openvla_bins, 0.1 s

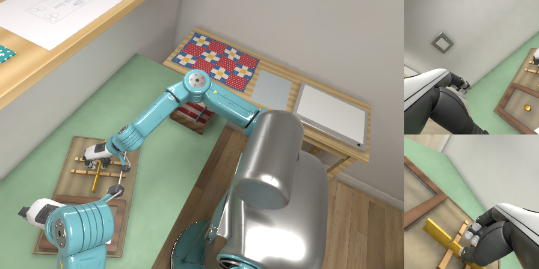R -375 113 931, -26 54 80, -97 -15 -21, 16, tips 15 31 125, 21 62 126, 4 62 125. L -307 196 561, -19 55 81, 92 38 -4, 96, tips 15 12 123, 21 -106 124, 4 -106 125. Base. Camera 1779, 19 -55 -81

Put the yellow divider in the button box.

127 129 129 128 128 128 43 128 128 128 128 128 128 128 128 128 128 128 128 128 128 128 255 128 128 128 128 128 128 128 128 128 128 128 128
